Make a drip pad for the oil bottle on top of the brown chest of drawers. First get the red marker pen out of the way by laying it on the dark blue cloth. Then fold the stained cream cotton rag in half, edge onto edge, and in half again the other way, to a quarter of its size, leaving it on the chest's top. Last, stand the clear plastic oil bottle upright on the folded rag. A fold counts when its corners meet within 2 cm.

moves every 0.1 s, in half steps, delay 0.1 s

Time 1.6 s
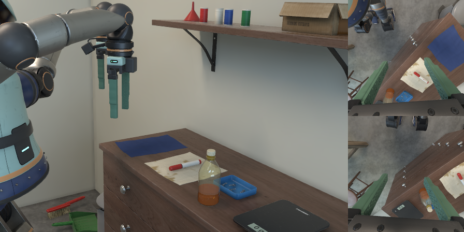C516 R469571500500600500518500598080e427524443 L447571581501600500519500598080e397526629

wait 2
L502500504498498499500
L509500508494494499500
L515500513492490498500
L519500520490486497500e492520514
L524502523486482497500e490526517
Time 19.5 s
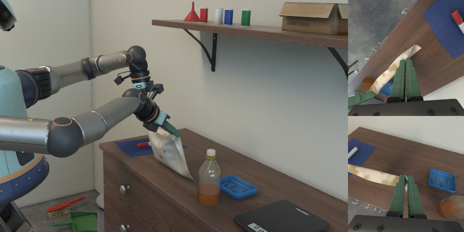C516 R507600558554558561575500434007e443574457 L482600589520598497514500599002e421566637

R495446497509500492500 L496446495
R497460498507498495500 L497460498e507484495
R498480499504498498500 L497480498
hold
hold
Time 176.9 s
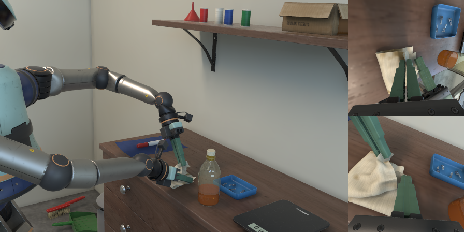C516 R520644556564547561574483435000e434601468 L514637568531585457551447432003e434574629

hold
R503504502
R507504504
R510504506
R512504507
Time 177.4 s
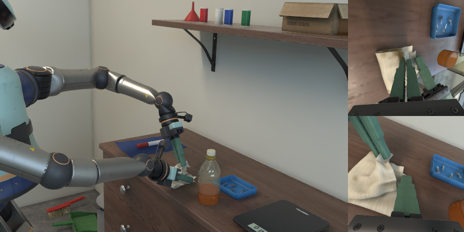C516 R521644557564547561575483435000e434600470 L514637568531585457551447432003e434574629

R510504506
R509504505
R509502505
R509502505
hold
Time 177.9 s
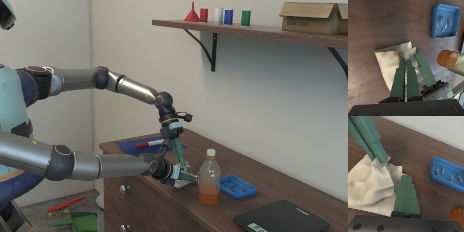C516 R524644559563547561575484436000e434597476 L514637568531585457551447432003e434574629

hold
hold
L505510498
L510520499
L509524500
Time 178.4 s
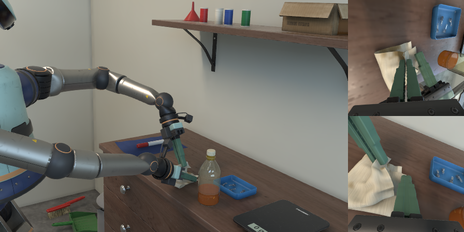C516 R524644559563547561575483436000e434596476 L515638568531585457551447432003e434574629

L505520503
L503512502
hold
hold
hold
L504494493500500500531
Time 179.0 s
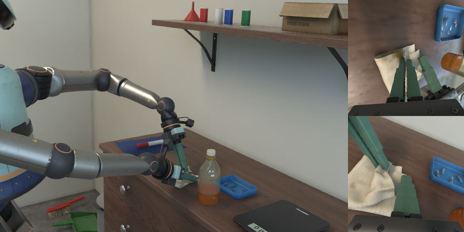C516 R524644559563547561575483436000e434596476 L516641568531585457551447432003e436575628

L509490489
L509490489
L507492492
L505496496
L504496498
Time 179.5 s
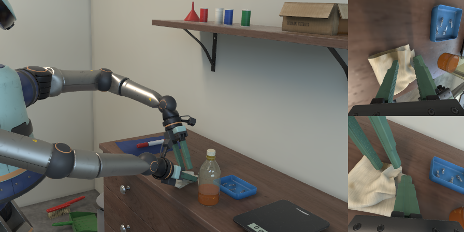C516 R524644559563547561575483436000e434596476 L517639566531585457551447432034e437575627

L503486499
L503474499502500501500
L503478502509500508500
L505486503517502514500e530480476
L507492504522500517500
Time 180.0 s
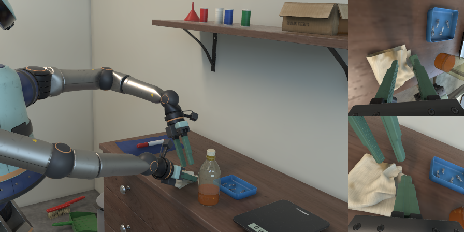C516 R524644559564547561575483435000e434596476 L518635566528588462552452429034e439574626

L507492504524500518500
L506494506524500518500
L508496507522500517500
L505498503513500510500
hold
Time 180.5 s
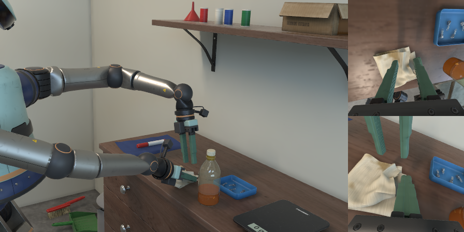C516 R524644559564547561575483435000e434596476 L520633567513597481558477422034e449569615

hold
L519510495507500504500
L536520488511500509500
L542526482513500510500
L537524487514500508500
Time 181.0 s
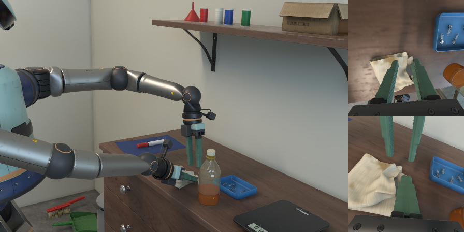C516 R524644559563547561575483435000e434596476 L525636566509599487559484421034e455569607

L527522488510500506500
L516520493
L509520496
L506520497
L504524498
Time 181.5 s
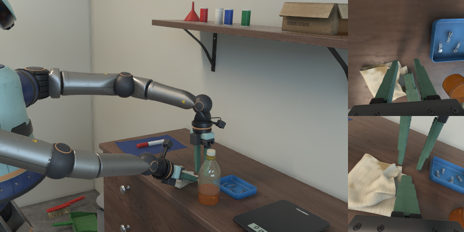C516 R524644559564547561575483435000e434596476 L531641563505600493560491420034e461572593

L501524498
L502514501
hold
L500502500
hold
hold
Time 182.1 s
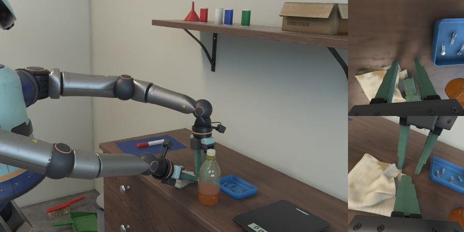C516 R524644559564547561575483435000e434596476 L531645563506600493560491420034e461574592

L499502497
L498502492
L497502489
L498502487
L498502487
L497502489
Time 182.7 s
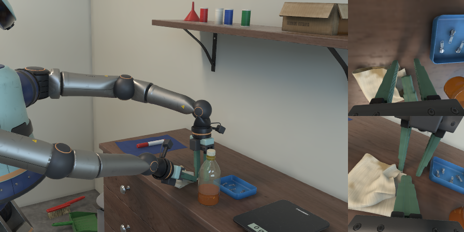C516 R524644559564547561575483435000e434596476 L530645561506600493560491420034e461574591

hold
hold
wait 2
R500500500
hold
hold
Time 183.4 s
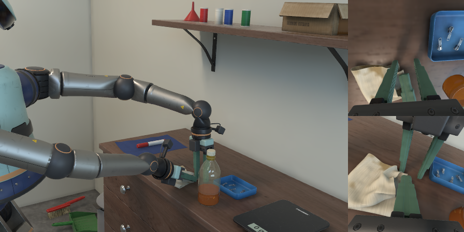C516 R524644559564547561575483435000e434596476 L530645560506600493560491420034e461574591

R500498500
hold
hold
R500498500
hold
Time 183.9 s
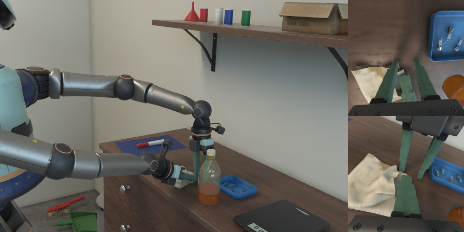C516 R524643559564547561575483435000e434596476 L530645560506600493560491420034e461574591

R502498501
hold
R499500502
hold
hold
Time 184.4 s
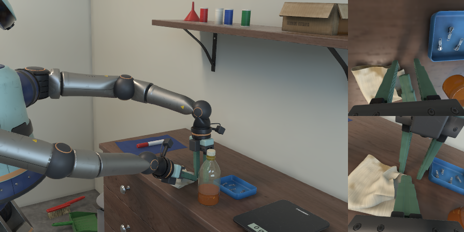C516 R524643559564547561575483436000e434596476 L530645560506600493560491420034e461574591

L499482502502502501500
L499464502502504501500
L501468503500516500500
L499486502502530501500
L500496500504534500500
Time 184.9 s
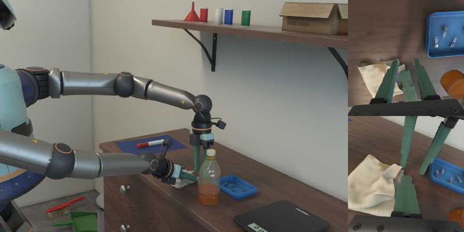C516 R524643559564547561575483435000e434596476 L530640561504600494553492415034e461572591

L500496500504536500500
L498496503503536502500
L499496502503534502500
L499496502503534499500
L498496503503536499500
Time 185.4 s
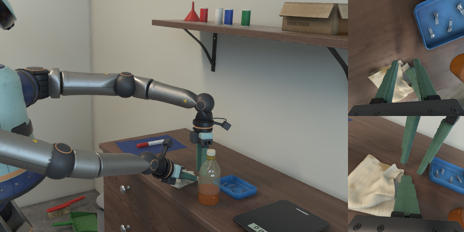C516 R524643559563547561575483435000e434596476 L530639561501600496525496403034e462571589

L497496505503534502500
L499496502503534502500
L499498502504532500500
L498498503503528499500
L499498502502516501500
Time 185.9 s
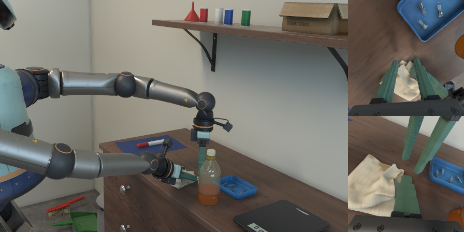C516 R524643559563547561575483435000e434596476 L529638562500600500492500400034e462571588

L500500500
hold
hold
L495510502500500500479
L493522501498500499500
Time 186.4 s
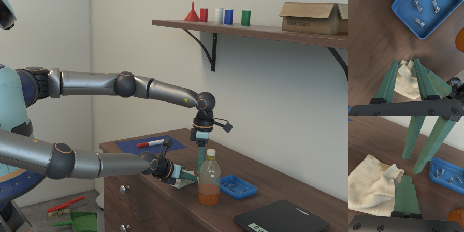C516 R524643559563547561575483435000e434596476 L529638562500600501485501401034e462571588

L492526502
L493526501
L495528502
L498526499
L500516500
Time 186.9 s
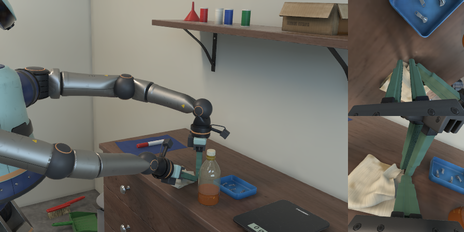C516 R524643559563547561575483436000e434596476 L527644562500600500486500401013e462574590

hold
L500506500
hold
L500506500500500500494
L498506495500500500494
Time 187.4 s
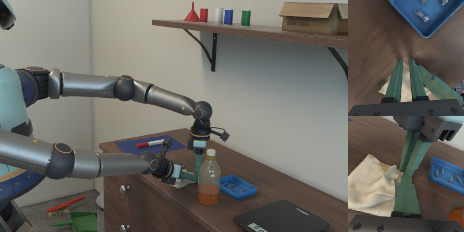C516 R524643559563547561575483436000e434596476 L527645562500600500485500401012e462574590

L498506492
L499506493500500500495
hold
hold
hold
